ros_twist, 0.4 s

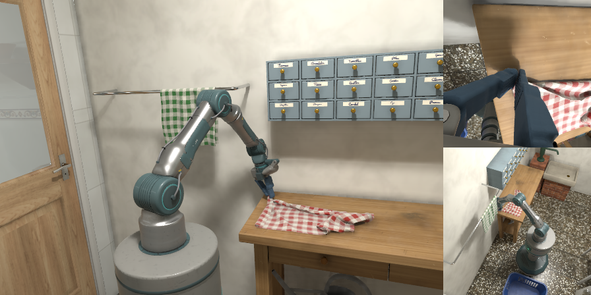R 297 -587 879, -12 -22 -97, -90 -39 20, 2. Camera -977 181 1509, 90 -37 -25, -40 -92 -7

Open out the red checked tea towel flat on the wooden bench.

twist: {linear: {x: 0.001, y: 0.002, z: -0.002}, angular: {x: 0.00, y: 0.00, z: 0.01}}
gripper: {position: 0.017}
